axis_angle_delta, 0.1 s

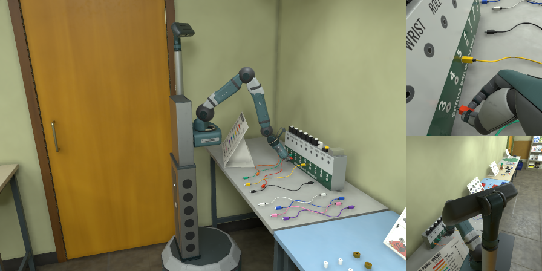R 541 -199 56, 69 33 -65, -10 -84 -53, 0, tips 18 37 123, 16 57 124, 7 45 63. Base. Camera -444 -1901 812, 24 92 -30, 97 -26 -3

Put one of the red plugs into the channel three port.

position: 0.2 -0.1 0.0; rotation: -0.28 -0.94 0.17 0.3; thumb: -0.1 2.5 -1.1; index: 0.5 -2.5 -1.3; middle: 0.0 0.1 -0.1
base: 0.0 0.0 0.0
